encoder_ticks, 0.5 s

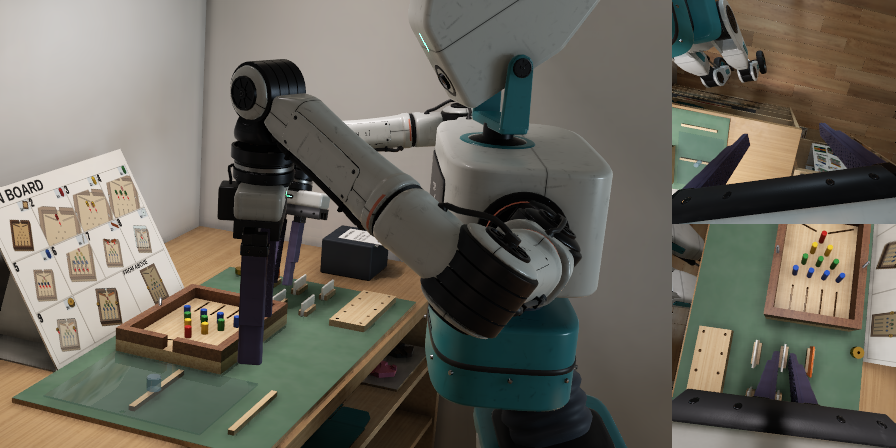R joints 82 93 -90 101 -77 76 -64, 376 -468 66, 9 24 -97, 94 -34 0, 17. L joints 122 72 -90 110 -69 115 -137, 359 361 289, 0 0 -100, 0 100 0, 128. Torso joints 330. Base. Camera 280 1494 733, 0 -96 -27, -100 -2 7
2984,3103,1029,3193,1167,2911,1314,17,3435,2867,1025,3298,1263,3353,485,128,330,0,0,2048

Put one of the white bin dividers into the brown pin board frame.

2968,3098,1018,3186,1164,2885,1307,27,3435,2867,1025,3298,1263,3353,485,128,330,0,0,2048
